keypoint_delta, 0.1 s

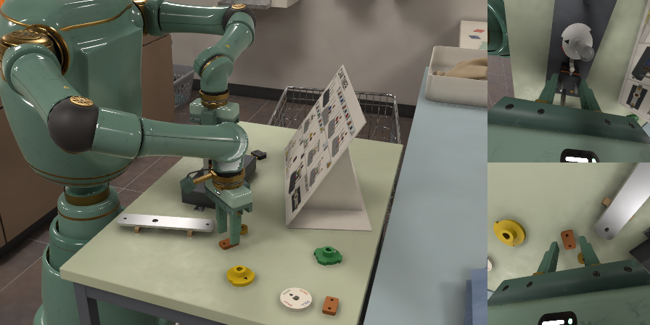R -30 630 942, 0 100 0, -55 0 83, 40. L -67 545 1180, 0 100 0, 94 0 -35, 40. Base. Camera 662, 0 44 90, 100 0 0

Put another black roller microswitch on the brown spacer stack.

R500500500 L499500499514501496488501506 B500500500
